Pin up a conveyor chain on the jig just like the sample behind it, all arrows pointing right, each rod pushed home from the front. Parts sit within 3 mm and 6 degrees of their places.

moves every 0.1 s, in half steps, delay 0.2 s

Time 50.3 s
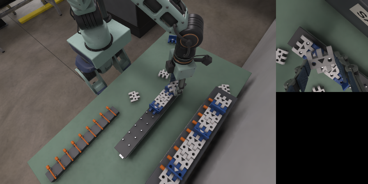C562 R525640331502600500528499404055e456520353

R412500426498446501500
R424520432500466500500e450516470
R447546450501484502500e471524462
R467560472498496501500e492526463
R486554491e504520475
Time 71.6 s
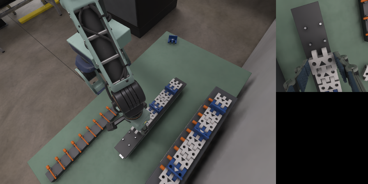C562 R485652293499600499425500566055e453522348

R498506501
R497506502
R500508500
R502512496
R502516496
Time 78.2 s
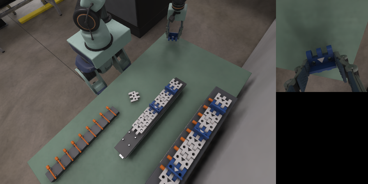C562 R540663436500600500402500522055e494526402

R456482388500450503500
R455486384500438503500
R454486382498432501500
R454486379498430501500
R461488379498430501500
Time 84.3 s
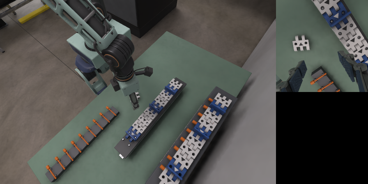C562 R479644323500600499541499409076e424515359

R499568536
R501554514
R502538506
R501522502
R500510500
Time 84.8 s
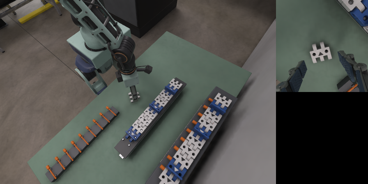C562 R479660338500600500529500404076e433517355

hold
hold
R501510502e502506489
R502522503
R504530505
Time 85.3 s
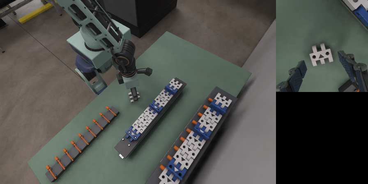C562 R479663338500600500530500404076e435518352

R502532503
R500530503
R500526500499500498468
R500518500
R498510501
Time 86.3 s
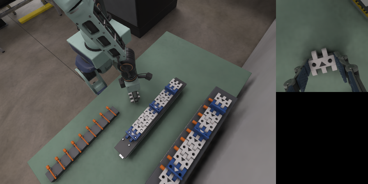C562 R479673339501600500530500404055e443523345

R496450468500518500500
R495452451500538500500
R496460445501556502500
R497468450500570500500
R497474452500574500500e494494509
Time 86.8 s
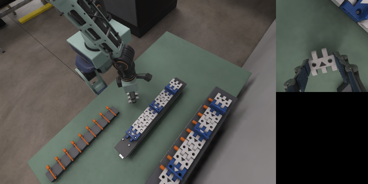C562 R478663332501600499516499401055e435519350

R495476454500572500500
R493478455500572500500
R495478454500574500500
R495478454498574501500
R495478454498572501500
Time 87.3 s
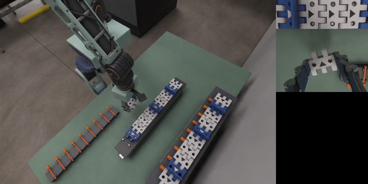C562 R477656319500600500450500414055e434517353

R496478455497572500500
R495476456499572498500e504500499
R495476454500574500500e504502495
R497478452500574500500
R498480454498572501500
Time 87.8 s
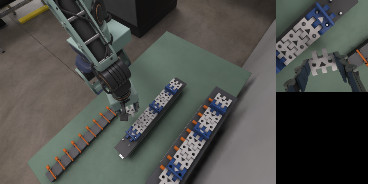C562 R475650307500600499406500467055e436517354

R493480455498574501500
R492480456500572500500
R491480449499568498500
R491486434499560498500
R490498427500544500500
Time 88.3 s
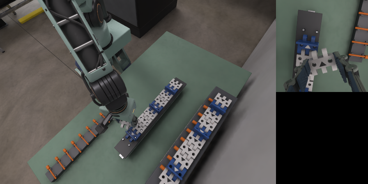C562 R474644294499600500407500536055e440518352

R494524439498524501500e501534452
R497546460e501536454
R497548480
R500538493
R500522500
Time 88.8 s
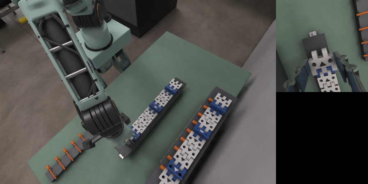C562 R472647278499600500425499566055e441525342

R500510500500500500500
hold
hold
hold
R503502500
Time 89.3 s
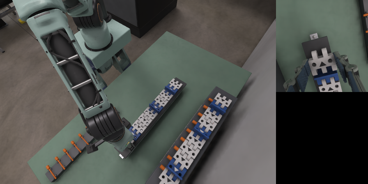C562 R472653277499600499425500566055e442528339

R506506501
R503510500
R498510501
R496506505
R496508505
R501510502
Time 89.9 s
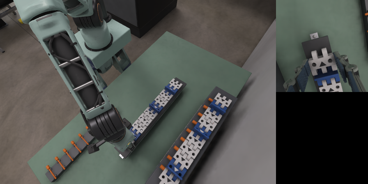C562 R472654277499600499425500566055e442529338

R503514500
R502516499
R501516502
R501510502
hold
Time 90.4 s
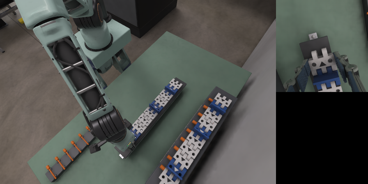C562 R472658278499600499425500566055e443530337

hold
R501506502502500499517
hold
hold
hold
hold
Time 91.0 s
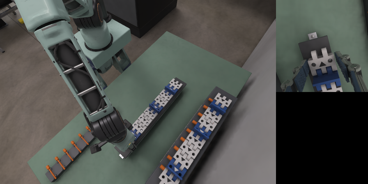C562 R472659278499600500425499566068e443531336

hold
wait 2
R500470500
R496440505
R484428525
R472434546500494500500
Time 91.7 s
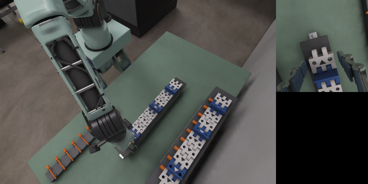C562 R472655278500600500425500566072e442529337

R463456560500470500500
R459486566500446500460
R461508562501432502460e466478535
R465518556501424502460
R464520555503422500500
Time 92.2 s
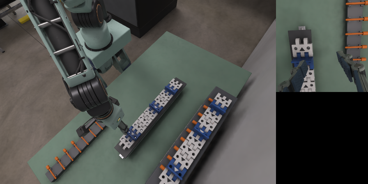C562 R464643292500600499409500542066e437518353

R461520554503424500500
R458522554501424502500
R459522556500424500500
R461524557500422500500
R459526556501426502500e470496517
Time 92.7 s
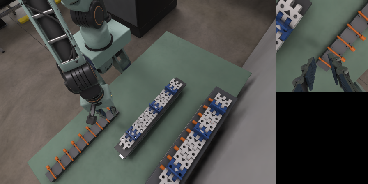C562 R453649307500600499404500470031e429514360

R463530553501440502500
R469536551503460500500
R481538534502480499500
R494534515500494500500
R501520504
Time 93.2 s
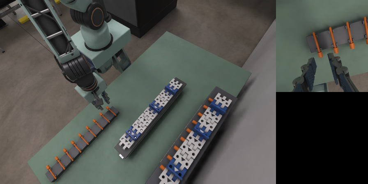C562 R443658322501600499434500425031e423513364

R501508502
R500502500
hold
hold
hold
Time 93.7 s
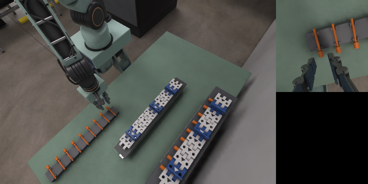C562 R443662323501600499434500425031e423515361

R500508500
R503518500
R501524502
R498524501
R497522500
R499518498500500500469
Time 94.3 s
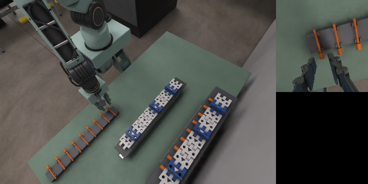C562 R444665323500600499434500425031e423516357

R502510499
R500506500
hold
hold
hold
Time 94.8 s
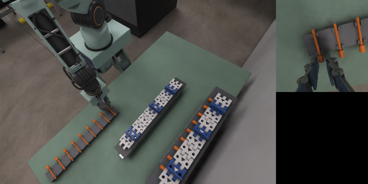C562 R443669323501600499434500425012e424519353

R504482502
R511464504
R529464508
R547474509
R558482511
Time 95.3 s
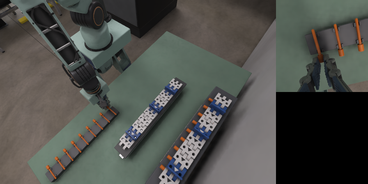C562 R444665323500600499434500425010e424516357

R565488516
R577494522
R591500531
R600498543e546502495
R599494551
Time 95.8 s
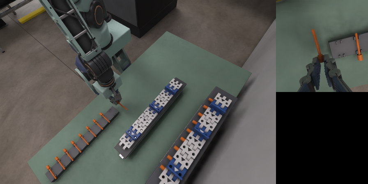C562 R461660327500600499434499425010e433514360

R595496563
R593500573502502499500
R581500581
R566498581
R554496575
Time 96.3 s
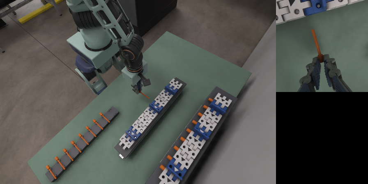C562 R488660343499600499434499425010e448514362

R545494563
R540496543
R536498525e517506492
R532500503
R528502487
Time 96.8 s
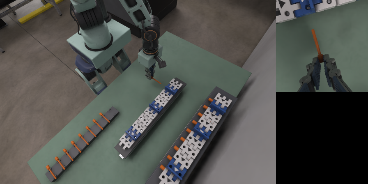C562 R502658361500600499434499425010e458513367

R518502487
R505500494
R500498497
hold
hold
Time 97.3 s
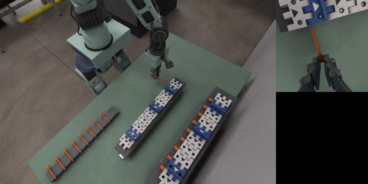C562 R508659360500600500434500425010e460515364

R502502499
R504502495
R508502491
R513500488
R518500484
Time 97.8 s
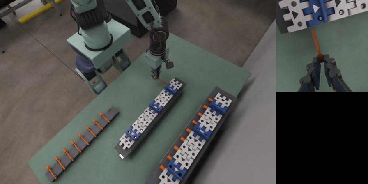C562 R509659359500600500434500425010e460516363

R522500479
R528500474
R532500473
R531502474
R526502478
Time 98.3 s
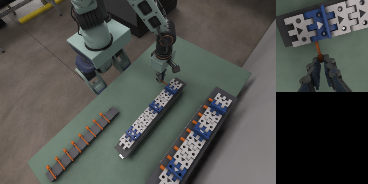C562 R515659353500600500434500425010e463518360

R518502484
R513502490
R508502494
hold
hold
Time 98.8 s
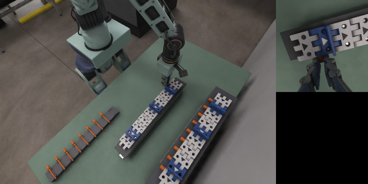C562 R520659349500600500434500425010e465521356

R502502499499498498520
hold
R502502499500500500500
R500500500
hold
hold
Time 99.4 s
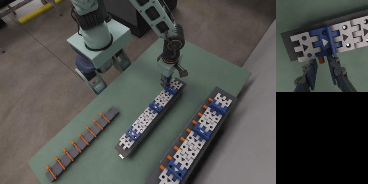C562 R521659348500600499434500425031e466521356

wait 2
R490474503
R474452505
R442450493
R414466475
R393484458e428476527
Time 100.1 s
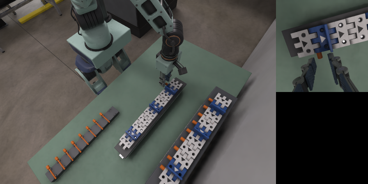C562 R518654349501600499434500425030e461517360

R383502451e436484515
R380508448e445488514
R381508452
R387506453
R386506448
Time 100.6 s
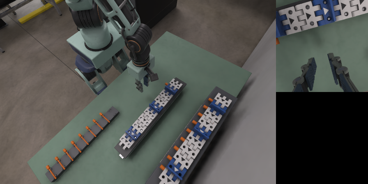C562 R489650338501600500434500425030e443511367

R387508447
R387510447
R389512446
R393514448e450514477
R411522455e453520471
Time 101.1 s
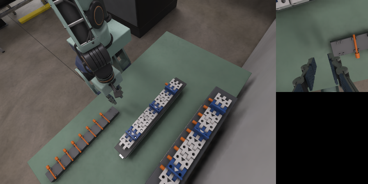C562 R458653325501600500434501425030e431511368

R434530465
R465536476
R490536487
R501522494
R500508500
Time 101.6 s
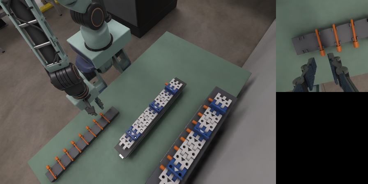C562 R436659315501600500434501425030e419516359

hold
hold
R502500499
hold
R500502500
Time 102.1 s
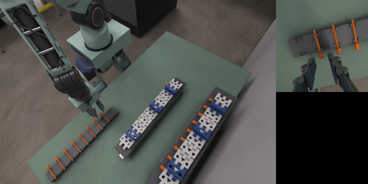C562 R436662314500600499434500425030e420517357

R498508501
R500514503
R501520502
R501522502
R500518500
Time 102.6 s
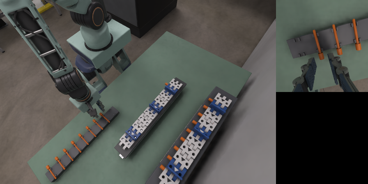C562 R436665314500600499434500425030e420518355

R500514500500500500470
R498508501
R498504501
R500502500
hold
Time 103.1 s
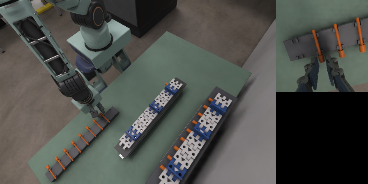C562 R436669315500600500434500425012e420520351

hold
R502482503
R510464510
R534460525
R562470536
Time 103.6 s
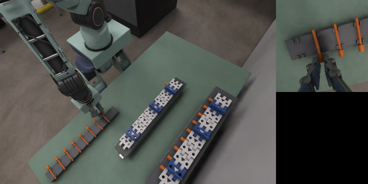C562 R437666315501600500434500425010e420520353

R587482545
R600490553
R609496551
R613500550e550500497
R609500551e548502497
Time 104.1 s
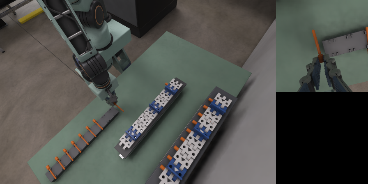C562 R457660326500600499434499425010e431513361

R603498557e550500503
R597496565e550500510
R589498571e548500514
R575498569e541500514
R556496558e530500513
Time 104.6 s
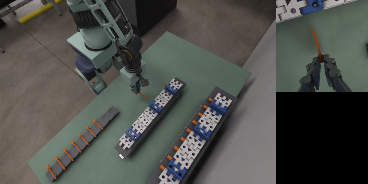C562 R486659342500600499434499425010e446513363

R541496541e520502507
R531498524
R527500502
R525502486
R515502486
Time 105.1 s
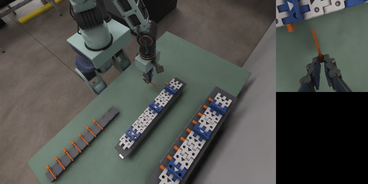C562 R499658354500600499434500425010e455513366

R507500492
hold
hold
hold
R500500497
R502502496
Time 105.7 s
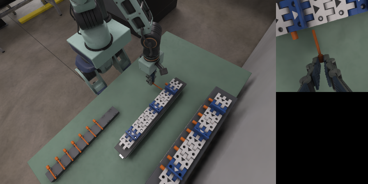C562 R502658352500600500434500425010e456514364

R505502494
R510498490
R516498485
R522500479
R526500475
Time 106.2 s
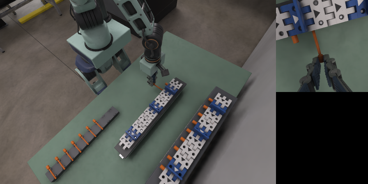C562 R504658350500600500434500425010e457515363

R531498472
R531498472
R528500474
R520500483
R513498488
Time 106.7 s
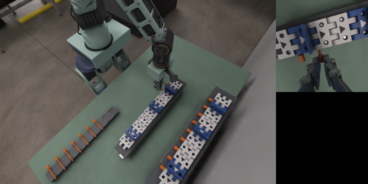C562 R511658343500600500434500425010e460518358

hold
hold
hold
R503500498499500498519
hold
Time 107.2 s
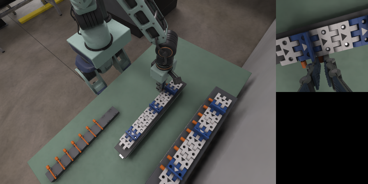C562 R513658341500600500434500425010e461520356

hold
hold
hold
hold
hold
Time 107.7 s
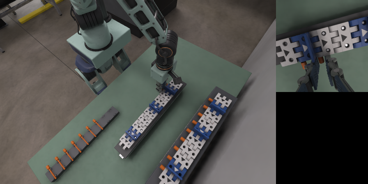C562 R514658340501600500434500425022e461520356

hold
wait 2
R492484506
R480468507
R452466493
R428474477
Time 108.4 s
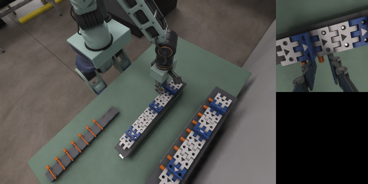C562 R513657341501600499434500425029e460519357

R407484463501500502500
R399492456e442486513
R395496454e444490512
R391498455e451490515
R396502455
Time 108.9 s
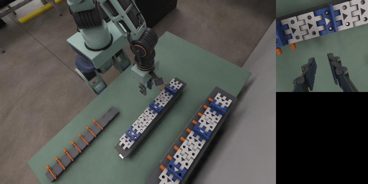C562 R493651334501600499434500425030e446513364

R399504453
R397504450
R398504451
R398504451
R399504453
